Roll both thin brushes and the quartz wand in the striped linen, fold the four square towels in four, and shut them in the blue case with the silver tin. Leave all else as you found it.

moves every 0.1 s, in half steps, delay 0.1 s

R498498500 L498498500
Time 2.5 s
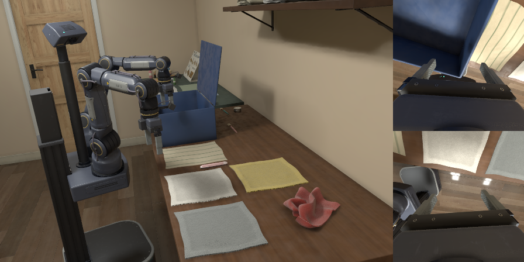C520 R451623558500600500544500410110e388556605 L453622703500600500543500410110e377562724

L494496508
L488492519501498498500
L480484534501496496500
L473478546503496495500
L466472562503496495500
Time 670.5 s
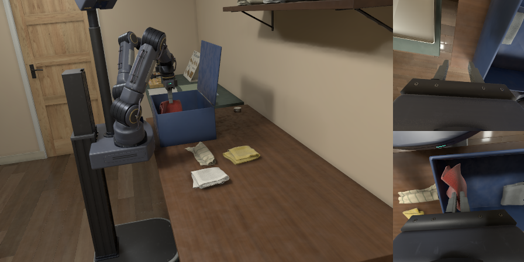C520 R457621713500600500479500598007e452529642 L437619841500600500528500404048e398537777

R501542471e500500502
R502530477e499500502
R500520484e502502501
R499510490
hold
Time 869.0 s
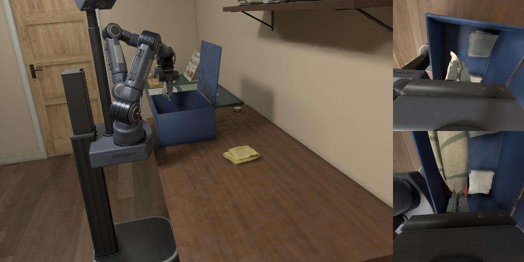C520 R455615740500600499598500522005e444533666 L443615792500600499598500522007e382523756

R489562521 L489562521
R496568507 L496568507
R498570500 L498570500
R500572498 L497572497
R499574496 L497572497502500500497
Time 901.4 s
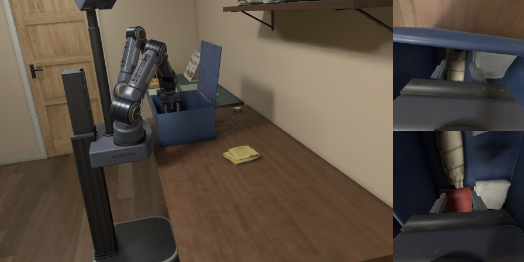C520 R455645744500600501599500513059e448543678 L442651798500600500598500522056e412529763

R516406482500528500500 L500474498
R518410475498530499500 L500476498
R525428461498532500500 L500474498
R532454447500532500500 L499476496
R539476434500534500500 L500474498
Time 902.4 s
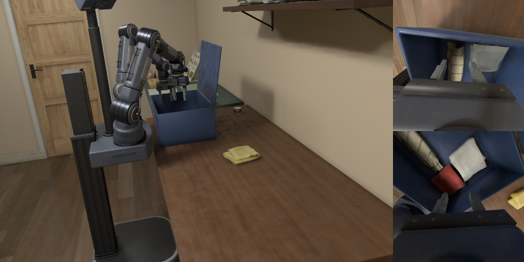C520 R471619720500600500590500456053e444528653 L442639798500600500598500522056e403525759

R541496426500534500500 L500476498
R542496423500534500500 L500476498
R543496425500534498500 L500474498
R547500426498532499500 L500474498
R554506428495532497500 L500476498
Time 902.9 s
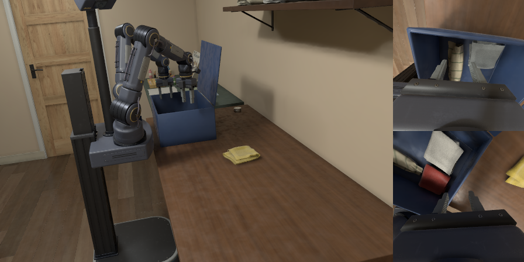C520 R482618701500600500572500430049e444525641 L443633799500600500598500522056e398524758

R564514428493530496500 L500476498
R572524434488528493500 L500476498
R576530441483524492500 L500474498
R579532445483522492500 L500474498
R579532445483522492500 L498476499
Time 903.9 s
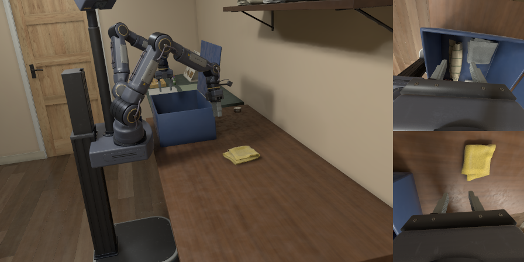C520 R520632669507597475532474409049e459535648 L443621799500600500598500522056e389523756

R568556460477514491500 L500476498
R557568473473508492500 L500476498
R549576483471502491500 L500476498
R541572490475500492500 L497478497
R533558492480498493500 L498482499
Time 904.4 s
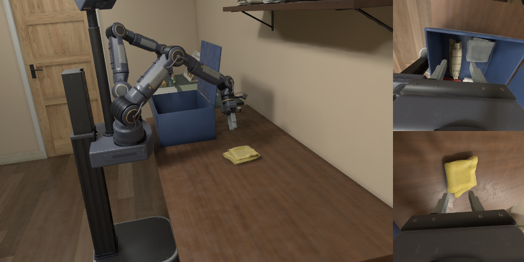C520 R538648660509588453519452414049e472552661 L443614799500600500598500522056e386523756

R523544492484500496500 L498484499
R516530496489500497500 L500490498
R508516498 L499494496
R501506498498498499500
hold
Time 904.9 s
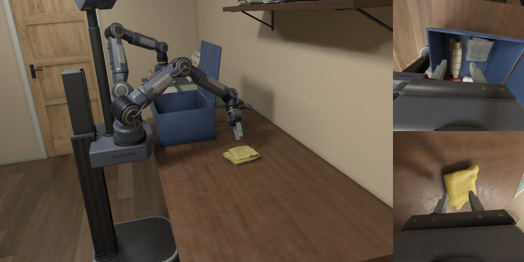C520 R544659659512581442518441421049e477565669 L443611799500600500598500522056e384523756

hold
hold
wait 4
R498504499
R500510498
R500518498
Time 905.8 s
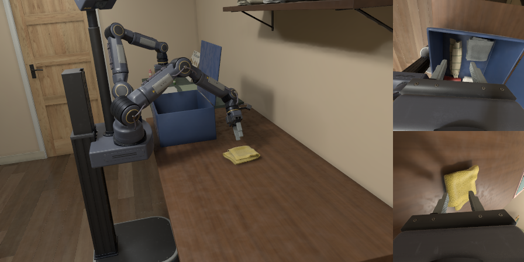C520 R544659659513581442518441421049e477565669 L443611799500600500598500522056e384523756

R500524498502502500500
R500532498
R501534496 L497498497
R500532492
R499526490
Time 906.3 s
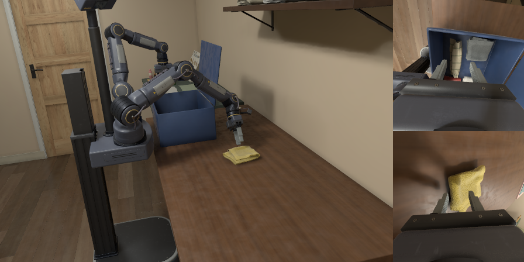C520 R544666659512581443517441421049e479570670 L443611799500600500598500522056e384523756

R501518489
R502514491
hold
hold
hold
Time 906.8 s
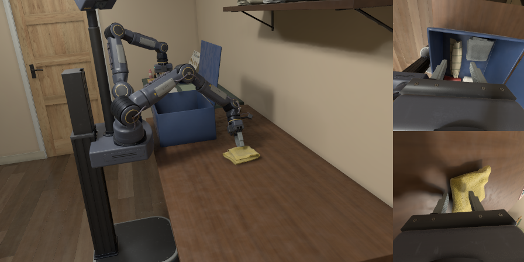C520 R544671657512581443517441421049e480573670 L443611798500600500598500522056e384523756

R498498499500500500495
hold
hold
R499498496500500500505
hold
hold
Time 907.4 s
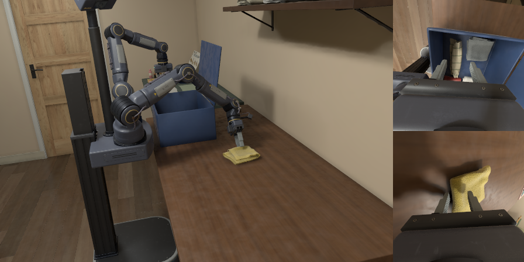C520 R544671657512581442517441421044e480573670 L443611798500600500598500522056e384523756

R498500499502500500496
R500502498
R499502496500500500496
R499502496
R499502496500500500496
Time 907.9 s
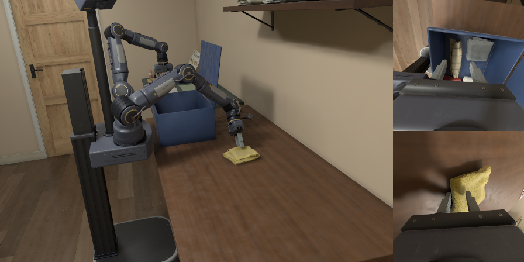C520 R544671656512581443517441421036e480573670 L443611798500600500598500522056e384523756

hold
R499502496500500500496
R499502496
R499502496500500500496
R499500496
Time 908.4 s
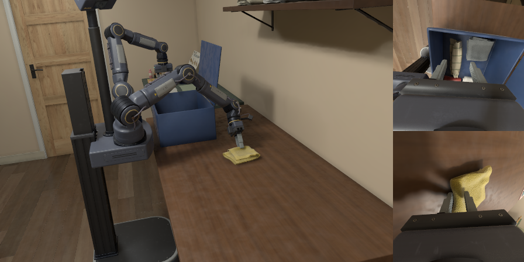C520 R545672656512581443517441421024e481574670 L443611798500600500598500522056e384523756

R499500496502500500496
R501502496
R499502496500500500496
R499502496
R499502496500500500495
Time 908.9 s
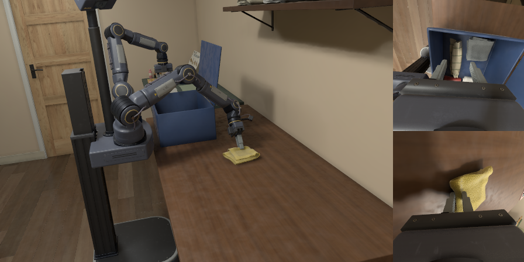C520 R545673655512581443517442421016e481574669 L443611798500600500598500522056e384523756

hold
R499502496
R499502496500500500494
hold
hold
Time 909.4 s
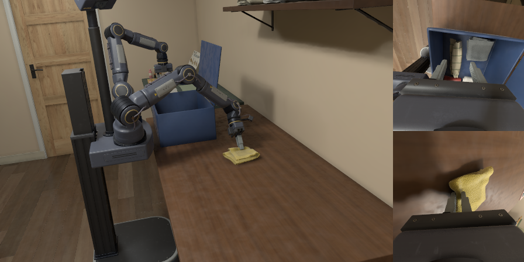C520 R545673655512581443517441421011e481574669 L443611798500600500598500522056e384523756

hold
R499500496500500500495
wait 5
R499494496504500499500
R499486494508498500500
R498476490513498503500
R497468488516500504500
R499456488520500505500
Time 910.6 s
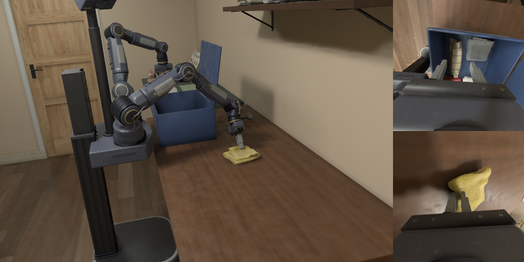C520 R545670654512584447518445418011e481570666 L443611798500600500598500522056e384523756

R498448486524500504500
R498446486526500506500
R497444486526500506500
R495446487526500506500
R491446488526500506500
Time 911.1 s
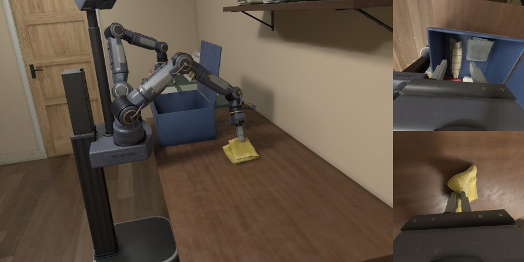C520 R545658651509593465520464409011e479556651 L443611798500600500598500522056e384523756

R491444488524500506500
R489444488524500506500
R489444488527500508500
R487442489527500508500
R480438493520500505500
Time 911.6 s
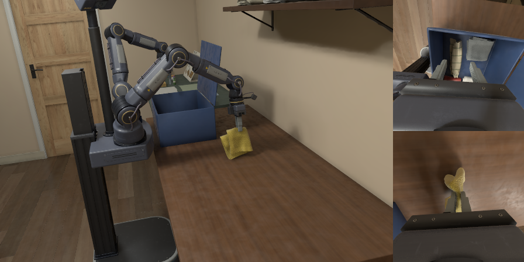C520 R543643648504599488522488403011e475546635 L443611798500600500598500522056e384523756

R472434497516500504500
R466432503
R464434503504500501500
R461436508
R459436508
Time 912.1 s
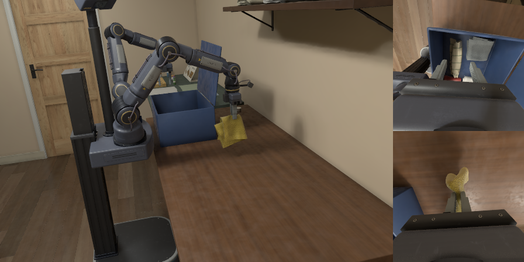C520 R536626648501600500522500402011e466537626 L443611798500600500598500522056e384523756

R459436508
R460436506
R460434506
R458436506
R459436508
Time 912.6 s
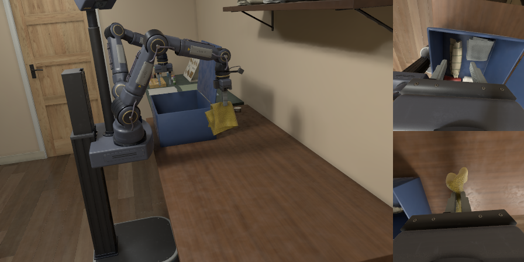C520 R525610651501600501522500402011e454529623 L443611798500600500598500522056e384523756

R459436508
R461434508
R460436506
R465442507
R470456505
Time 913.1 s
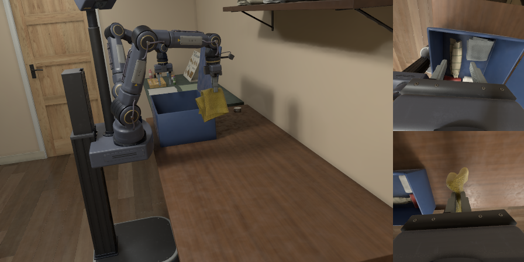C520 R515593653501600501522500402011e444525620 L443611798500600500598500522056e384523756

R478468503
R484476502
R490484501
hold
hold
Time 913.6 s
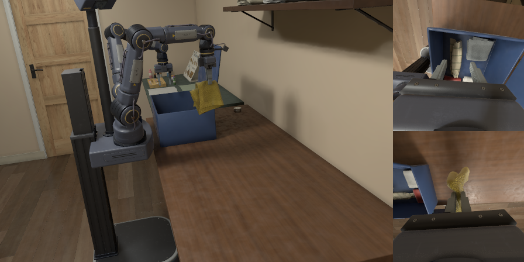C520 R510585654501600501522500402011e440523618 L443611798500600500598500522056e384523756

hold
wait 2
R498500499
hold
R498500499
hold
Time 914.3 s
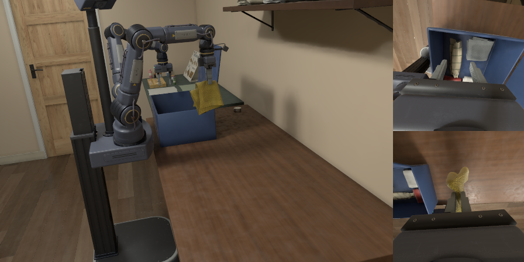C520 R510585654501600501522500402011e440523618 L443611798500600500598500522056e384523756

hold
R497506497
R497516497
R499526496
R499536496
R499546496
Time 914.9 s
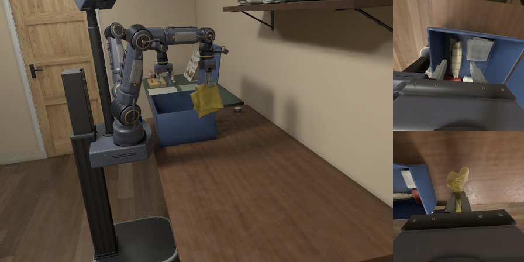C520 R510589654501600501522500402011e440524618 L443611798500600500598500522056e384523756

R497554495
R497556495
R499556494500502500500
R499558494
R497556495500500500500
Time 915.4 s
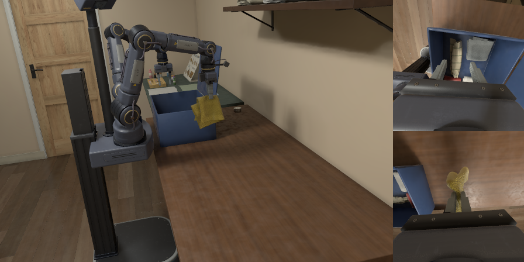C520 R510604653500600500521500402011e442524618 L443611798500600500598500522056e384523756

R497556495
R499558494
R499556496
R499556494500500500500
R499558494
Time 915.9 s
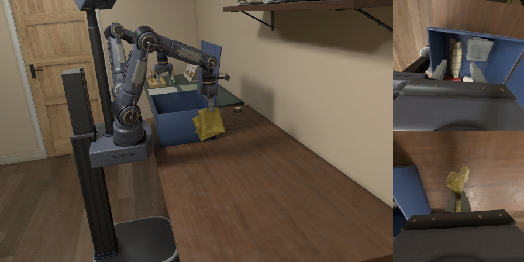C520 R510619652500600500522500402011e447526620 L443611798500600500598500522056e384523756

R499558494
R498556492e523510517
R500554485504500501500
R502546477509500502500
R505542464513500503500
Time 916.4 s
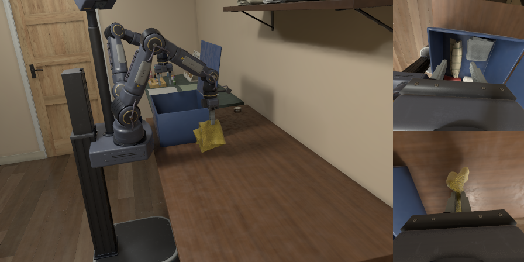C520 R510635650499600502522502402011e453529623 L443611798500600500598500522056e384523756

R508534457515500502500
R509530454517500504500
R510528456517500504500
R509530454517500504500
R507530455517500502500
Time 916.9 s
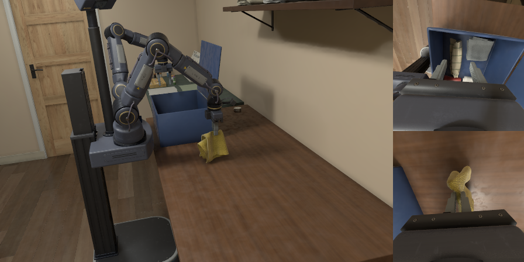C520 R513644639496599516521516404011e458533615 L443611798500600500598500522056e384523756

R508530457517500502500
R510530458517500504500
R508532457518500506500
R508532459517500504500
R508534459517500504500
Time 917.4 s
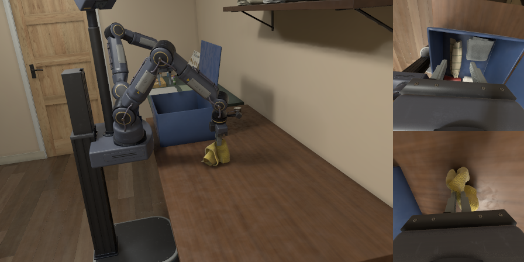C520 R515652627493595531520532408011e464540604 L443611798500600500598500522056e384523756

R508534457517500504500
R508534457517502504500 L498500500
R508532459517502504500
R508532457517500504500
R508532457515500502500
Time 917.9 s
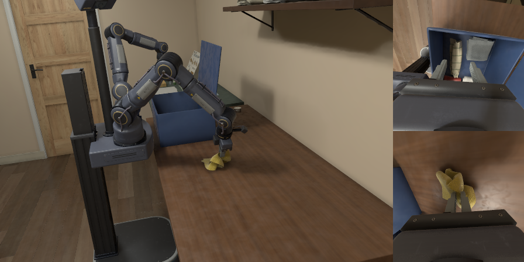C520 R518661616490588546518547414011e469551594 L443611798500600500598500522056e385523756

R508532457513500503500
R508526465513500503500
R505522470511500501500
R504518476508500500500
R502512483504500501500
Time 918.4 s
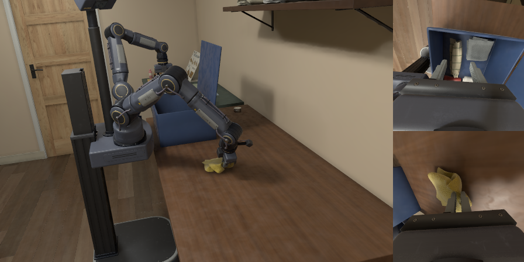C520 R520669607488582556518557420011e473564585 L443611798500600500598500522056e385523756

R500506492502500501500
hold
hold
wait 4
R499496502
hold
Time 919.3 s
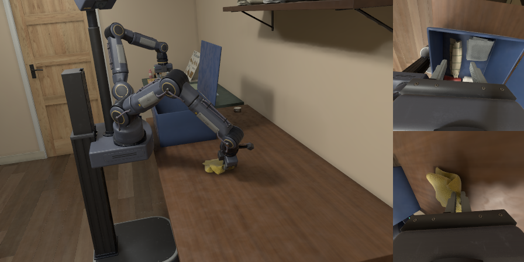C520 R520670605487581557517559421011e474567584 L443611798500600500598500522056e385523756

hold
hold
R500500500500500500525
hold
hold
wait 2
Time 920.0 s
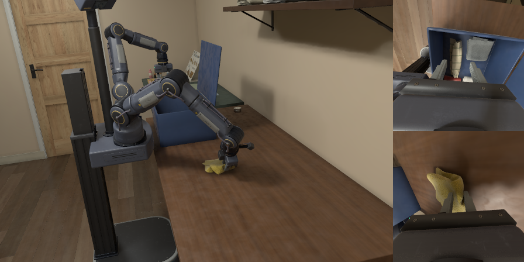C520 R520670605487581557517559421032e474567584 L443611798500600500598500522056e385523756

hold
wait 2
R499488494
R498478486500500500505
R502466477500500498500
R504458474498496499500
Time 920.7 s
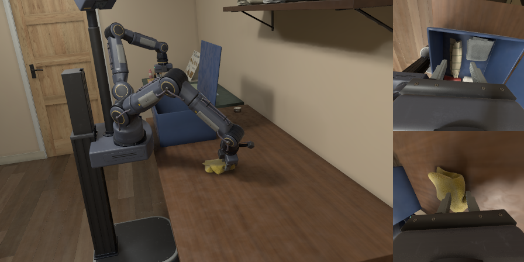C520 R521667604487581557517559421036e473566584 L443611798500600500598500522056e384523756

R503458481493490496500
R499464490486482493505
R498470499483478492500
R499474502483478492500
R499480504483478492500
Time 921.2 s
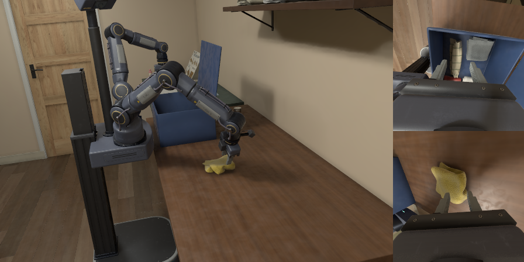C520 R521658600485587547531550419041e471559586 L443611798500600500598500522056e385523756

R499480504483478492500
R497480505483478492503
R499478504483480492500
R499478504483480492495
R500480506483478492500
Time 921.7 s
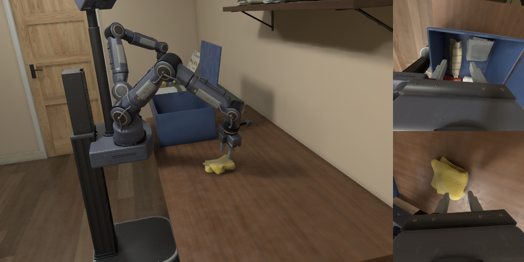C520 R521653601484594530549535420044e469552592 L443611798500600500598500522056e385523756

R497486511484478494500
R496490517484476496506
R496496524487476497500
R495500528487474497500
R495502528487474499500
